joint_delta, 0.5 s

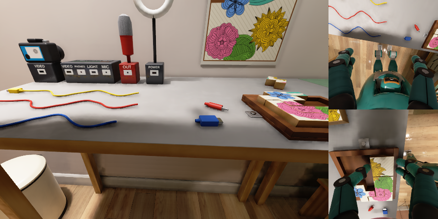R joints 75 113 -55 138 -83 70 56, 343 -347 814, -1 1 -100, -99 12 1, 57, tips 0 -38 146, 12 36 146, -12 36 147. L joints 129 52 -57 115 -64 105 8, 368 49 1020, 0 0 -100, 0 -100 0, 126, tips 0 75 145, 12 -74 147, -12 -74 147. Torso joints 358. Base. Camera 183 -6 909, 89 -6 -45, -7 -100 0

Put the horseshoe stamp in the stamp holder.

R600542468464578553422497t500503500i500497500m500497500 L501500500499500500500500 B500500500
